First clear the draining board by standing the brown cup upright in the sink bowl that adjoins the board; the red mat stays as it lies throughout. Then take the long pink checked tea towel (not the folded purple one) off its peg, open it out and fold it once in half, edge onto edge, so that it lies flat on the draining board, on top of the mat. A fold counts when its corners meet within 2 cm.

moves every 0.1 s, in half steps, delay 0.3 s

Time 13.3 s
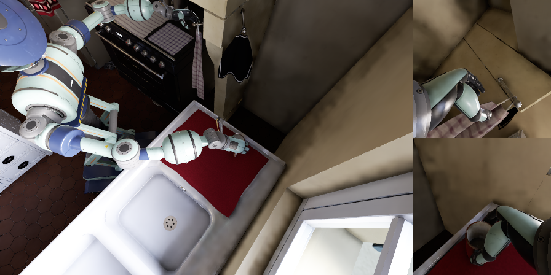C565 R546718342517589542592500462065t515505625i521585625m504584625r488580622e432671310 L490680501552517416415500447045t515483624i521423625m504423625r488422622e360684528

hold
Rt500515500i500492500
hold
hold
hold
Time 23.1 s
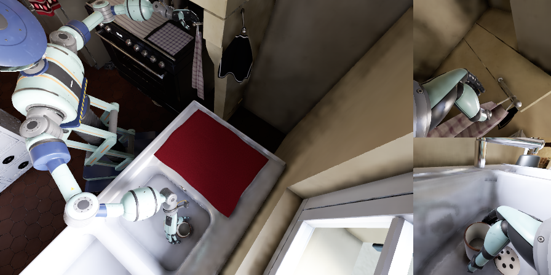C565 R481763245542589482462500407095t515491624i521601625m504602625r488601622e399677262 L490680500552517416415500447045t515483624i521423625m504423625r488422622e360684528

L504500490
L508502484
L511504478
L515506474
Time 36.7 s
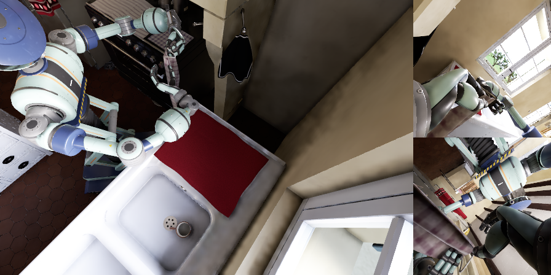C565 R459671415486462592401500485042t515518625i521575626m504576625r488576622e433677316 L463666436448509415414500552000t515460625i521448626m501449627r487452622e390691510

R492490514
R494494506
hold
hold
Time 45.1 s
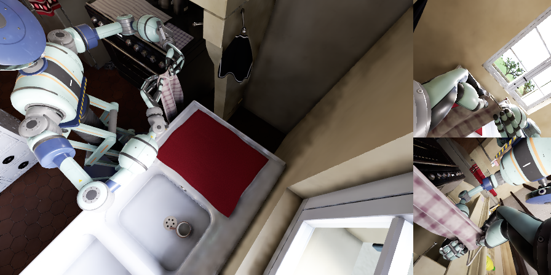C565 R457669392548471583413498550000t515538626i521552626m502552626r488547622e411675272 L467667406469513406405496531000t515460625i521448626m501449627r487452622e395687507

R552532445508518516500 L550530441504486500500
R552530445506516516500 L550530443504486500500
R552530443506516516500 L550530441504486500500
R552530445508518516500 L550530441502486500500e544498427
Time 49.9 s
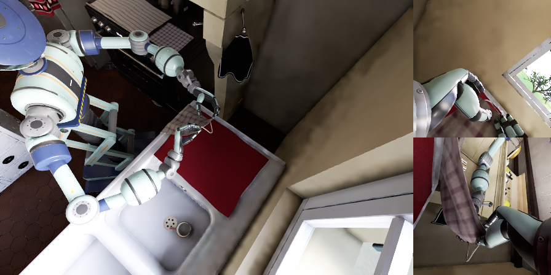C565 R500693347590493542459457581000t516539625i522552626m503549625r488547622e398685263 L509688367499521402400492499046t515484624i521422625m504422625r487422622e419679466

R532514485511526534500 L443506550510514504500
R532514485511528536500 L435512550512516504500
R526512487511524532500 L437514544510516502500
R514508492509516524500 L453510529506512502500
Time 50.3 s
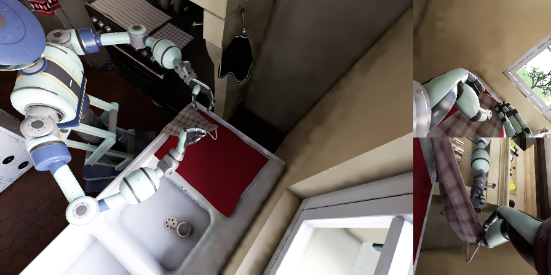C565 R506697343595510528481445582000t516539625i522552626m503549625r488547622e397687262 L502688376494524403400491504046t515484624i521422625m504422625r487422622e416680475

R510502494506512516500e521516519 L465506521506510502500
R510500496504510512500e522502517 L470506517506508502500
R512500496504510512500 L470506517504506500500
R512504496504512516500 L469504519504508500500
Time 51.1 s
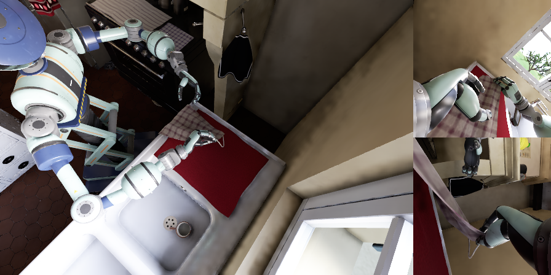C565 R516702338591540507522437575000t516539625i522552626m503549625r488547622e401685265 L483694390477534409403487520046t515484624i521422625m504422625r487422622e407684493

R531514481511524534500e553424547 L439514532518510497500e483492524
R525516473509522528500e549412551 L445514520522506491500e487480520
R521510465507520520500e544412555 L450510507526502487500e492466514
R517514452506518516500e533436547 L450512495535496481500e500452508
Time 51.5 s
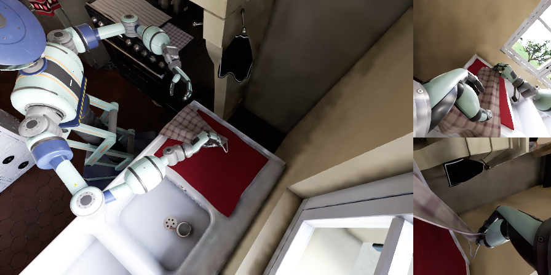C565 R523707334580560498548440564000t516540625i522552626m503549625r488547622e408671269 L471698398470543415405485526046t515484624i521422625m504422625r487422622e400682502

R512514440506516514500e523470531 L450514485541490475500e504432494
R508518434506514510500e516498518 L449514479543488471500e510434486
R506520432506512508500e512512512 L451514477543490471500e519456477
R504520432504512506500 L451518477543488471500
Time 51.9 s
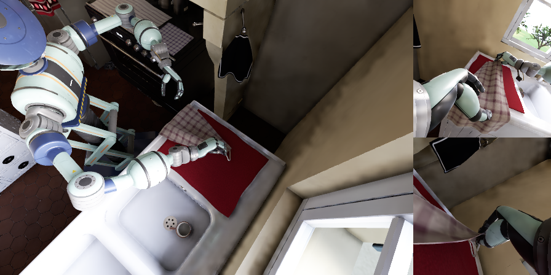C565 R527710324571570491563444554000t516540625i522552626m503549625r488547622e411656275 L461702398480566427402492520046t515484624i521422625m504422625r487422622e398669506

R502518432504512504500 L449518477543488469500
R498516430504510502500 L449518477545488469500
R492514430504506500500 L449518475545488469500
R486512432502504498500 L453520475537488469500e548482421
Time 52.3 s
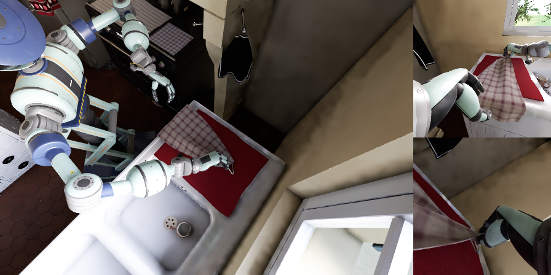C565 R529714311567573488569444547000t516540625i522552626m503549625r488547622e410656273 L453706395500585448401507512046t515484624i521422625m504422625r487422622e400662503

R482512436502502496500 L459522475527492469500
R480508439502502494500 L467524477513498468500
R476508439502502494500 L475526477495506466500
R478506443502500494500 L483526476479512467500e506566506
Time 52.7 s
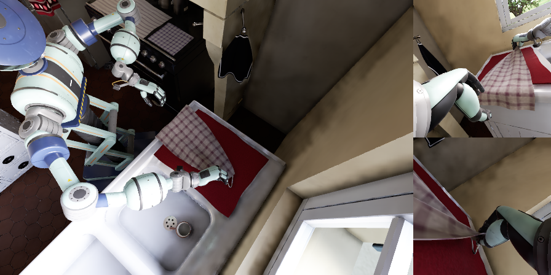C565 R528718296567573487571443542000t516540625i522552626m503549625r488547622e405662268 L445710391526593475404528508046t515484624i521422625m504422625r487422622e409657488

R481504451500500494500 L489528476467518467500e495580524
R483502462e504530502 L493528476463520465500e485590534
R487502478500500498500e504534506 L493532478461520465500e479600535
R494492490e510528510 L495526478463520467500e479584525
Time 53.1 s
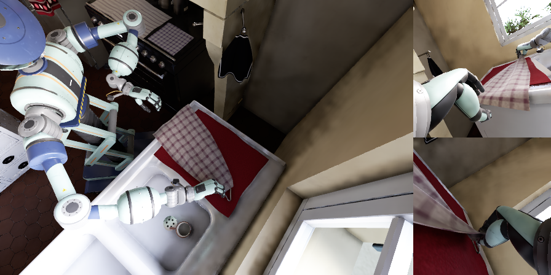C565 R524721282570570488568439541000t516540625i522552626m503549625r488547622e395673260 L441716385548579463417555509046t515484624i521422625m504422625r487422622e414670481

Re516518512 L495528480469518473500e480570513
L496520484475514479500
L496512490484508484500
L498506494492504490500
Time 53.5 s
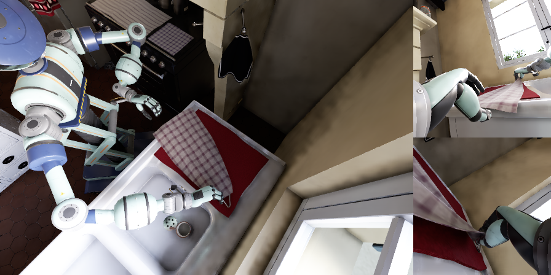C565 R522722278571570488568439541000t516540625i522552626m503549625r488547622e393677258 L441721379557554438433574503046t515484624i521422625m504422625r487422622e410688485

L498502496496502496500
hold
hold
hold
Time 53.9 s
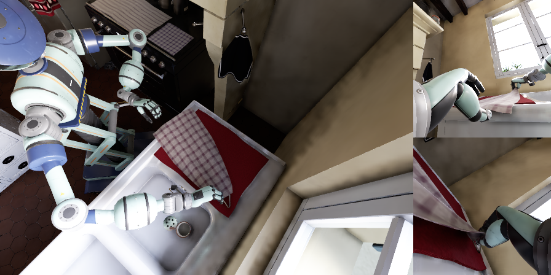C565 R522722278571570488568439541000t516540625i522552626m503549625r488547622e393677258 L441723378558544432439579499046t515484624i521422625m504422625r487422622e409694485

hold
hold
L496498498
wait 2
L496500498
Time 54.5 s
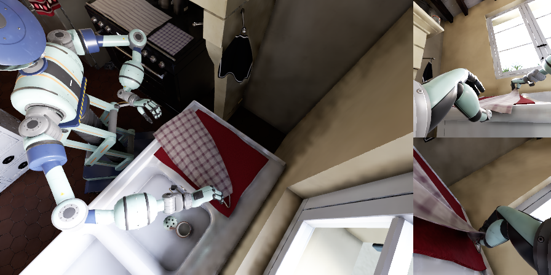C565 R522722278571570488568439541000t516540625i522552626m503549625r488547622e393677258 L441723378558544432439579499046t515484624i521422625m504422625r487422622e409694485

L498504490496500494500
L501510482490500488500
L505518468481502479500e503544462
L509524458477502473500e504554444
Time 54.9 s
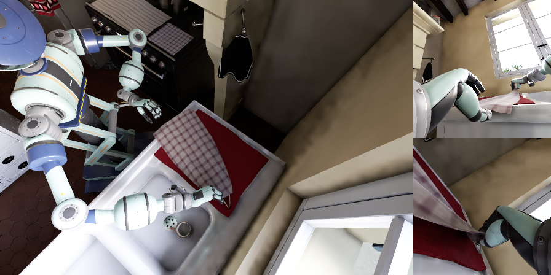C565 R522722278571570488568439541000t516540625i522552626m503549625r488547622e393677258 L441723377559543431440580499046t515484624i521422625m504422625r487422622e409695484

L511524456481502477500
L513516460486500484500
L517508468492500492500
L517504476
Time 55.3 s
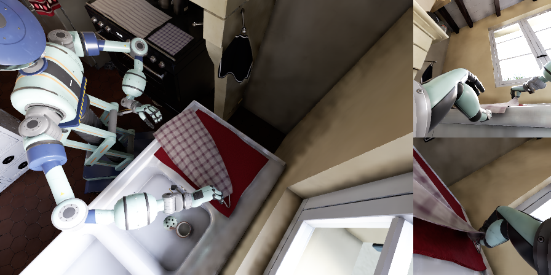C565 R522722278571570488568439541000t516540625i522552626m503549625r488547622e393677258 L443726371563526427451587489046t515484624i521422625m504422625r487422622e409704477

L512502484
L506502488
L502500494
hold
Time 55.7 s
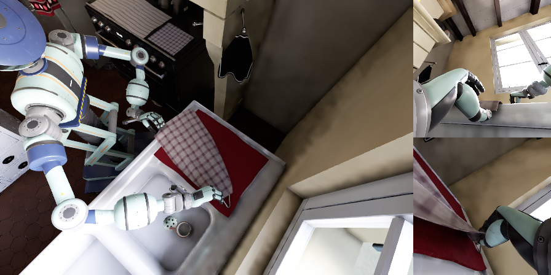C565 R522722278571570488568439541000t516540625i522552626m503549625r488547622e393677258 L447729363564516425458589483046t515484624i521422625m504422625r487422622e410710468

hold
L498494500t500497500i500501500m500502500r500502500
L498492500t500493500i500505500m500505500r500505500e504492498
L498490500500498498500r500505500e506490496
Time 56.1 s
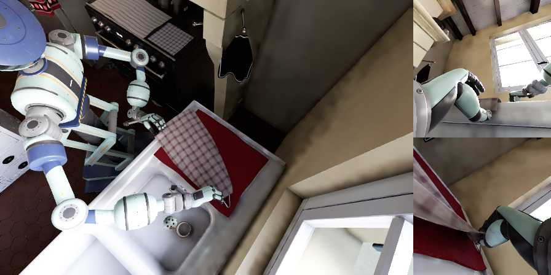C565 R522722278571570488568439541000t516540625i522552626m503549625r488547622e393677258 L448729362564517425457589484046t515484624i521422625m504422625r487422622e410710467

L496486498i500505500m500505500r500505500
L494486498t500495500i500505500m500505500r500505500
L492488498t500495500m500505500r500505500
L490488496t500495500i500504500m500505500r500505500
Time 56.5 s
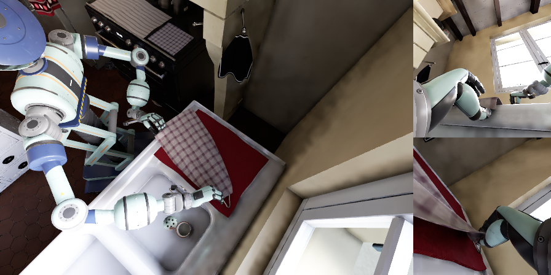C565 R522722278571570488568439541000t516540625i522552626m503549625r488547622e393677258 L448727362565517426458589483037t515479625i521427625m504428625r487428622e411708467

L488488496t500495500i500504500m500505500r500505500
L490490498t500495500i500504500m500505500r500505500
L492494498t500495500i500505500m500505500r500506500
L494496498t500495500i500505500m500505500r500506500
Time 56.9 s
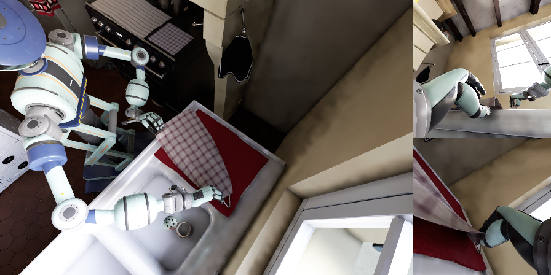C565 R522722278571570488568439541000t516540625i522552626m503549625r488547622e393677258 L447725362565516426458589483025t515473625i521433625m504434625r487434622e411708467

Lt500494500i500505500m500505500r500506500
Lt500494500i500505500m500505500r500506500
Lt500494500i500505500m500505500r500506500
Lt500494500i500505500m500505500r500506500
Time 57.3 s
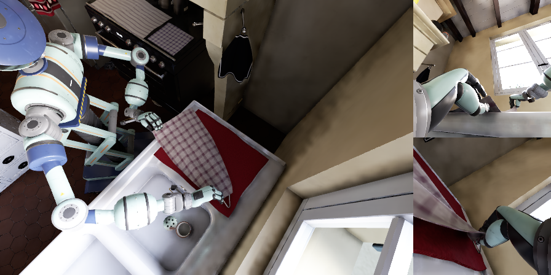C565 R522722278571570488568439541000t516540625i522552626m503549625r488547622e393677258 L446724362565516426458589483012t515467625i521439625m504440625r487441622e411708467

Lt500494500i500505500m500505500r500506500
Lt500493500i500505500m500505500r500506500
Lt500493499i500506499m500506499
Lt500492499i500507499m500507499
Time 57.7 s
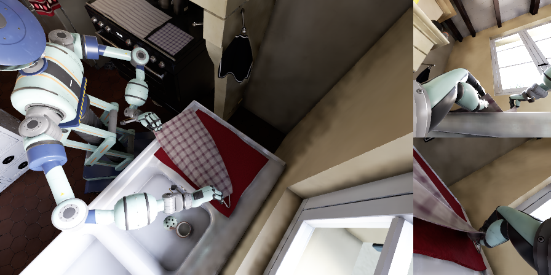C565 R522722278571570488568439541000t516540625i522552626m503549625r488547622e393677258 L446724362565516426458589483001t515461625i521444626m504446626r487449622e411708467

Lt500496498i500508498
Lt500486495i500509497m501506497
Lt502472490i499516494m501509495
Lt503461484i498521491m502512494
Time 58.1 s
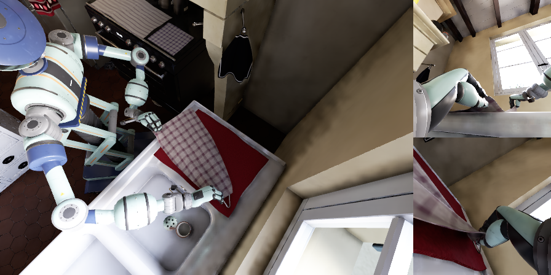C565 R522722278571570488568439541000t516540625i522552626m503549625r488547622e393677258 L446724362565516426458589483000t515462627i521446627m503449627r487453622e411708467

Lt503460482i496522490m502512494
Lt503461482
Lm498513493
hold
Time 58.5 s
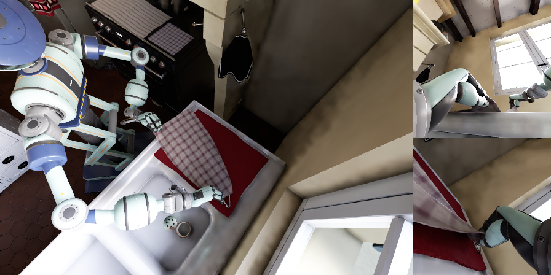C565 R522722278571570488568439541000t516540625i522552626m503549625r488547622e393677258 L446724362565516426458589483000t516459626i522447626m507450627r487453622e411708467

hold
hold
hold
hold
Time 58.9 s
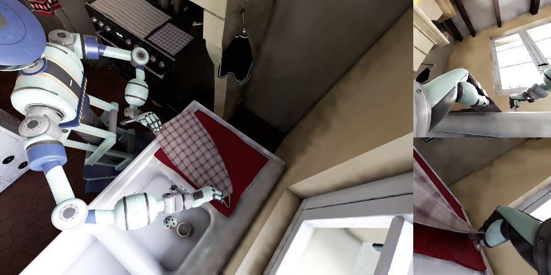C565 R522722278571570488568439541000t516540625i522552626m503549625r488547622e393677258 L446724362565516426458589483000t518459626i523447626m508450627r487453622e411708467

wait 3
R496494502 L500498498498500504500
R498494500 L502496496498500510500
R500494496500500498500 L504496494499500518500
R502494494 L508494492497500524500e504490500
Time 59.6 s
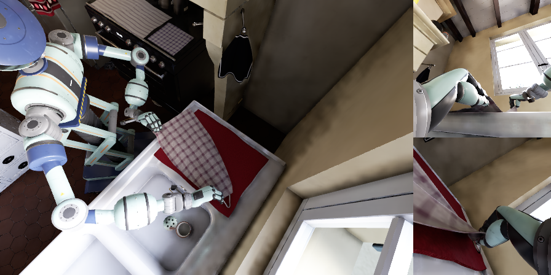C565 R522722278571570488568439541000t516540625i522552626m503549625r488547622e393677258 L446724361565517425457589483000t518459626i523447626m508450627r487453622e411708467

R502496492 L512492488495500530500e506486498
R504494492498498498500 L514492486495500534500e506488498
R504492496 L512494488495500534500e506488500
R502496492e517558522 L510494490497500530500e506486500
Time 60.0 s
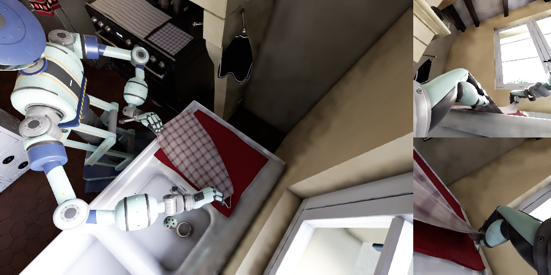C565 R524721276571569488567438541000t516540625i522552626m503549625r488547622e393679259 L448723360562524425445581481000t518459626i523447626m508450627r487453622e411707467

R502492490498500498500e517568526 L512492490497500530500e506484500
R499500480e517568528 L514494488495500532500e508484498
R501496482498502498500e521558531 L516492486495500536500e508482498
R504494486e527546533 L516492488495500536500e502496500
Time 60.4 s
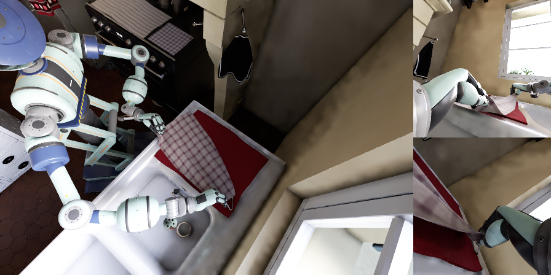C565 R526721274572569488566438543000t516540625i522552626m503549625r488547622e393689260 L451723357553537424425562478000t518459626i523447627m508450627r487453622e413704467

R506494484e531536533 L516492488495500536500e498504502
R506494486498500498500e533532535 L516496490495500536500
R504494488498500496500e533526533 L514492488495500534500
R502496486 L512492488497500530500
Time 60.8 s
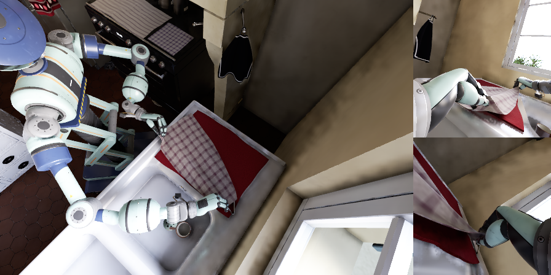C565 R528722269572569487566439543000t516540625i522552626m503549625r488547622e393697263 L455722354541547422411538476000t518458626i523447627m508450627r487453622e413703466

R502496490 L510496492497500524500
R500494494 L506496496499500518500
R498496496 L502496498500500510500
L498498498500500504500
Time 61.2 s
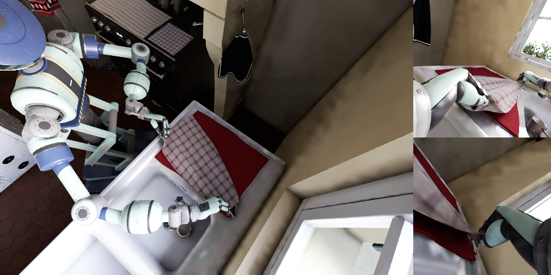C565 R529722266573567487565438543000t516540625i522552626m503549625r488547622e395700265 L458722352530552420405516475000t518458626i523446627m508450627r487453622e415699465

R494496500
hold
hold
R496494502498500500500 L500500500498496504500
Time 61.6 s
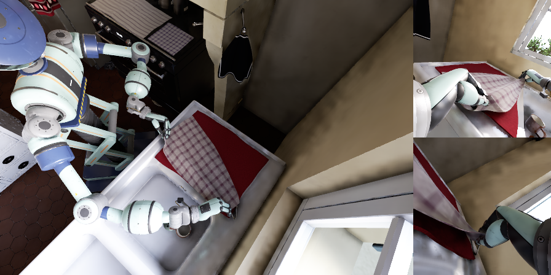C565 R530722266573567487565438543000t516540625i522552626m503549625r488547622e396700266 L458721351527553420404511475000t518458626i523446627m508450627r487453622e415698464

R496494502496500502500 L502500502496492510500
R498494504496500504500 L504500504492486516500
R498494506494500506500 L508498506489480522500
R500492508492500508500 L510500510485476530500e500508488
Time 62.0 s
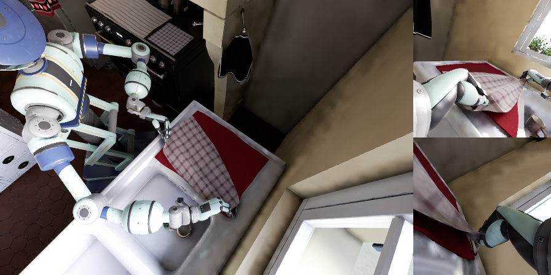C565 R530722266572568486566439544000t516540625i522552626m503549625r488547622e396699266 L459722352528553420404507472000t519458626i523446627m508450627r487453622e415699464

R500492506492500510500 L512500512483472536500e500508488
R500492506492500512500 L512500510483472536500e500510484
R500492506492500510500 L512500508483472536500e499510482
R500492508490500510500 L512500510483470536500e499510482
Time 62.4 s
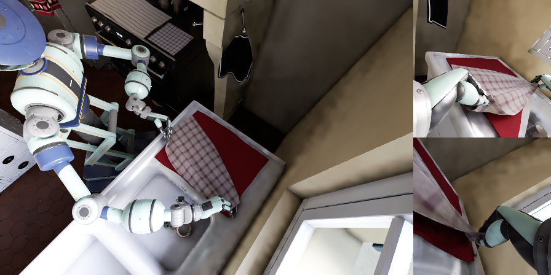C565 R531721267568571483569446547000t516540625i522552626m503549625r488547622e398695265 L462722354530550419412483456000t519458626i523446627m508449628r487453622e415701461

R500494510490498510500 L512500512483472536500e498512484
R502492510490498510500 L516498516483474534500e498510490
R504494510490500512500 L521494523483474532500e498506498
R506494512490500514500 L525492533481478531500
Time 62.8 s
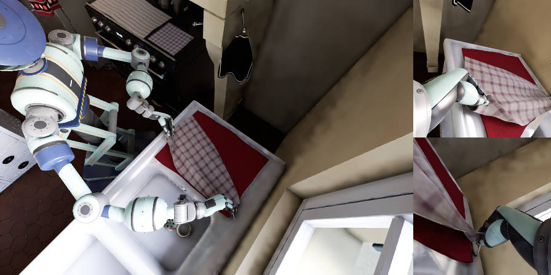C565 R532720268563575479573454551000t516540625i522552626m503549625r488547622e400691266 L465722355534549419429457444000t519458626i522446627m508449628r487453622e415703458

R506492514488500514500 L531490543481482527500
R508494516486500514500 L535488549481484523500
R508494516486500514500 L536486553481484521500
R508498514488500514500 L536490553483486520500
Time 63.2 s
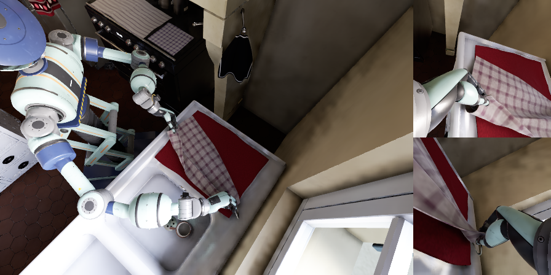C565 R534720269555579474576465554000t516540625i522552626m503549625r488547622e405688269 L470721361536546419452434442000t519458626i522446627m508449628r487453622e415704458

R506500514490500512500 L535496549485486520500e497496520
R506500514490498512500 L535502545489486520500
R504500512490498510500 L531506541491488520500
R500502512492500508500 L527510535493488518500
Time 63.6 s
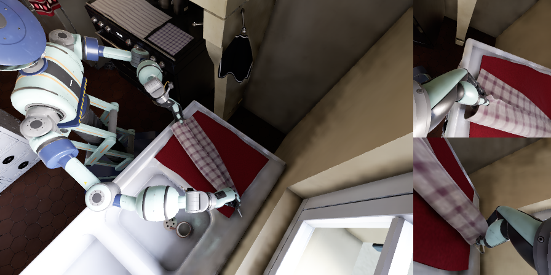C565 R537720272546582466579480558000t516540625i522552626m503549625r488547622e413684276 L480719374539540417473419448000t520458626i522446627m508450628r487453622e413705465

R498502510494500506500 L523510529494490516500
R496500508496500504500 L515506520496494512500
L506502512498496508500
R490496504 L502498506
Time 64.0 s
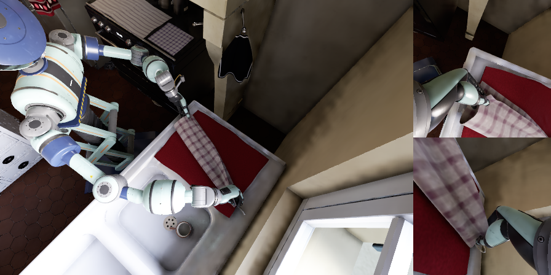C565 R540721274540583462580489559000t516540625i522552626m503549625r488547622e418682283 L487721382541540418489413452000t520458626i522446627m508451627r487453622e412705467

R488496502500500500500
hold
hold
hold
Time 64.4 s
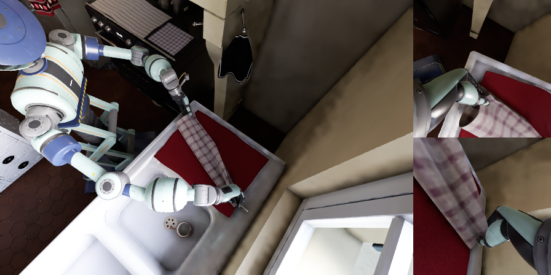C565 R540722274539583461580490560000t516540625i522552626m503549625r488547622e419682284 L488722383541541418493412453000t520458626i522446627m507453626r487453622e413705467

hold
hold
hold
hold
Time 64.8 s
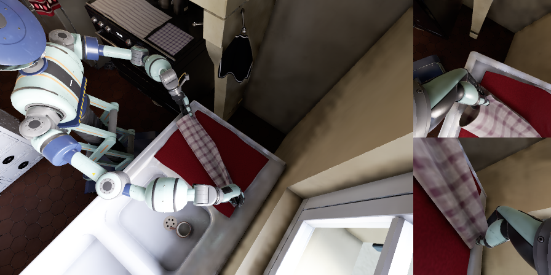C565 R540722274539583461580490560000t516540625i522552626m503549625r488547622e419682284 L488722383541541418493412453000t520458626i522446627m507453626r487453622e413705467

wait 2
R488496504 L494498504
R486496506 L492498506
R484496508 L492498508
L492498506
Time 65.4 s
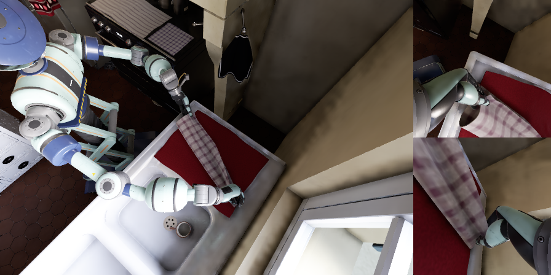C565 R540722274539583461580490560000t516540625i522552626m503549625r488547622e419682284 L488722383541541418493412453000t520458626i522446627m507453626r487453622e412705467

R488496504 L492498504
hold
hold
hold
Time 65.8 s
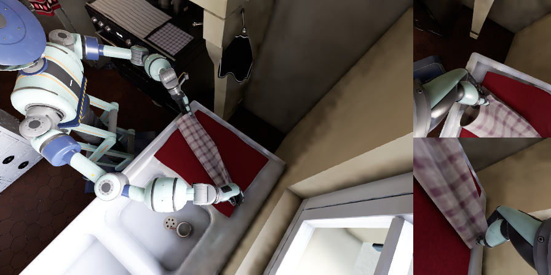C565 R540722275539583461580490560000t516540625i522552626m503549625r488547622e419682283 L488722385541541418493412453000t520458626i522446627m507453626r487453622e412705468

hold
hold
hold
hold
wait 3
